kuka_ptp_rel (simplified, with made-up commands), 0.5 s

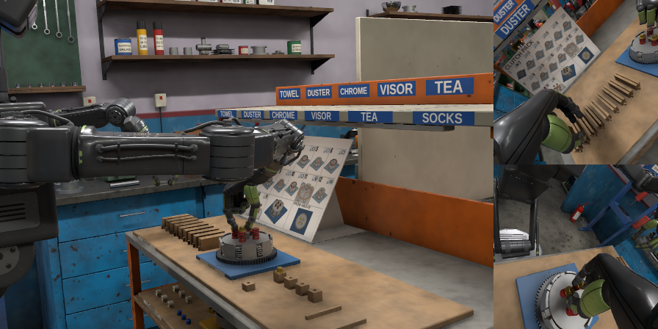R joints 85 21 -86 62 123 -90 -89, 501 -63 109, -1 1 -100, -64 77 1, 8, tips 14 30 124, 15 63 125, 6 43 74, -10 41 66, -22 39 59. L joints 95 76 -87 122 76 -65 36, 448 284 172, -2 -1 -100, -97 25 2, 21, tips 15 -29 125, 24 -65 126, 6 -64 125, -10 -41 66, -21 -39 59. Torso joints 430. Base. Camera -30 -1052 398, 48 87 -14, 87 -49 -5

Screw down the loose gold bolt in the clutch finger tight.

R: PTP_REL {A1 0.02, A2 -0.08, A3 -0.04, A4 -0.09, A5 0.02, A6 0.00, A7 0.00}
R: GRIP(2.7)
R: SET_thumb({thumb_x 1.0, thumb_y 2.8, thumb_z 0.0})
R: SET_index({index_x 1.2, index_y -3.7, index_z 0.1})
L: PTP_REL {A1 -0.03, A2 0.03, A3 -0.01, A4 -0.07, A5 0.04, A6 0.06, A7 -0.09}
